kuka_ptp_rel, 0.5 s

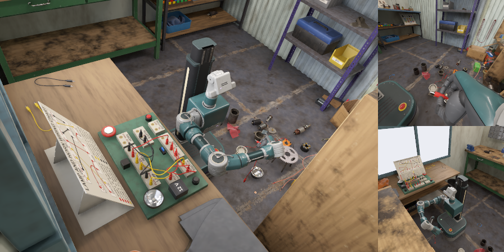R joints 98 10 -84 84 140 -78 -20, 361 169 559, -52 -13 -85, -25 97 0, 0, tips 17 35 106, 19 56 108, 7 45 63, -10 43 56, -22 42 50. Torso joints 119. Base. Camera 867 -892 1791, -49 46 -74, 56 81 14

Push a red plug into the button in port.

PTP_REL {A1 1.04, A2 -0.17, A3 0.19, A4 -0.52, A5 0.91, A6 -0.49, A7 0.23}
GRIP(0.0)
SET_torso({t1 42.2})
